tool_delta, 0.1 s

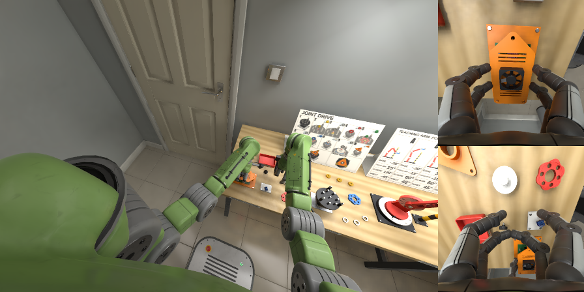R 325 715 379, -1 100 0, -35 0 -94, 51, tips 19 -14 147, 18 52 147, -18 5 139, -18 -6 140. L 133 754 392, 0 100 0, -31 0 -95, 68, tips 18 43 147, 18 -41 147, -18 -42 147, -18 42 147. Base. Camera 801, 0 79 62, 100 0 0

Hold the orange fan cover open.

R500500500500500500501i500500500m500485491r500515491 L500500499500500500483t500485498i500522496m500522497r500477496 B500500500
